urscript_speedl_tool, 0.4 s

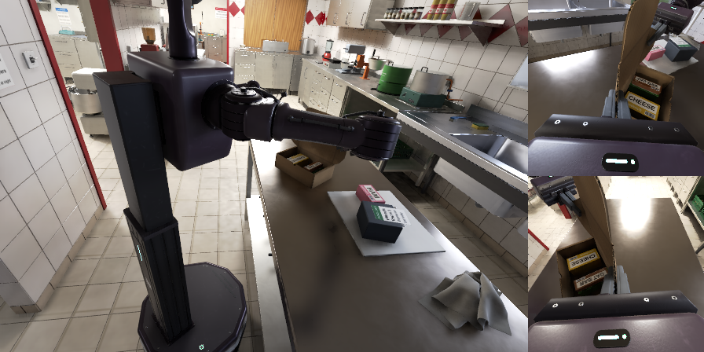R 369 434 950, -27 55 79, 95 0 32, 3. L 194 432 1135, 80 49 -34, -39 0 -92, 3. Base. Camera 604, 5 54 84, 100 -8 0

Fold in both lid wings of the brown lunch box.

speedl(in_tool([-0.007, -0.016, 0.001, -0.45, -0.34, 0.36]), a=5) # right
rq_move(242) # right
speedl(in_tool([-0.001, 0.012, 0.001, 0.51, -0.11, -0.30]), a=5) # left
rq_move(245) # left
set_base([0.000, 0.000, 0.000])
